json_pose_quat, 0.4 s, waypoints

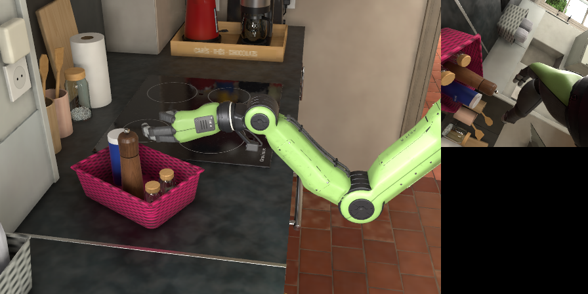R 709 -194 245, 79 -59 -18, 59 80 -3, 83, tips 15 -2 125, 23 96 126, 6 96 126, -10 40 66. Camera 425 767 764, 14 -85 -51, -99 -17 0
{"arm": {"position": [0.709, -0.194, 0.245], "rotation": [0.604, 0.230, 0.733, -0.213], "gripper": 0.083, "thumb": [0.015, -0.002, 0.125], "index": [0.023, 0.096, 0.126], "middle": [0.006, 0.096, 0.126], "ring": [-0.010, 0.040, 0.066]}}

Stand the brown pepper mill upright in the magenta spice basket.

{"arm": {"position": [0.657, -0.173, 0.263], "rotation": [0.608, 0.218, 0.736, -0.203], "thumb": [0.015, -0.002, 0.124], "index": [0.023, 0.095, 0.125]}}
